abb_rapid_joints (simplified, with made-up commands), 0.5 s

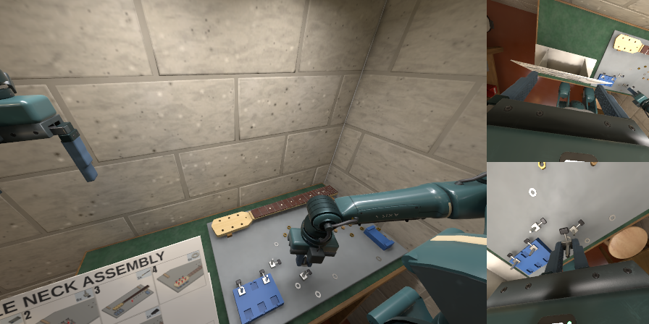R joints 84 80 -112 137 -112 72 -93, 276 -290 111, 0 1 -100, -43 -90 -1, 19. L joints 122 42 -91 98 117 -106 60, 414 184 448, 0 0 -100, 0 -100 0, 110. Torso joints 442. Base. Head -22 32. Camera 112 -34 608, 79 -32 -53, -37 -93 0
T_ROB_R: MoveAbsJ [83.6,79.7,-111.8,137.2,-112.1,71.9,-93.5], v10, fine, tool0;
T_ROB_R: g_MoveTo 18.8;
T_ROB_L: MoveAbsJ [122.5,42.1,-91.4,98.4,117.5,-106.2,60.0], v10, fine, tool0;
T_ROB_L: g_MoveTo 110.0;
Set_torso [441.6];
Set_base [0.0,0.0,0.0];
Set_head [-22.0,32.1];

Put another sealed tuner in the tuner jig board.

T_ROB_R: MoveAbsJ [83.0,51.4,-111.5,133.5,-112.6,73.2,-88.3], v300, fine, tool0;
T_ROB_R: g_MoveTo 8.8;
T_ROB_L: MoveAbsJ [122.4,42.2,-91.4,98.6,117.5,-106.1,60.0], v10, fine, tool0;
Set_torso [442.4];
Set_base [0.0,0.1,0.0];
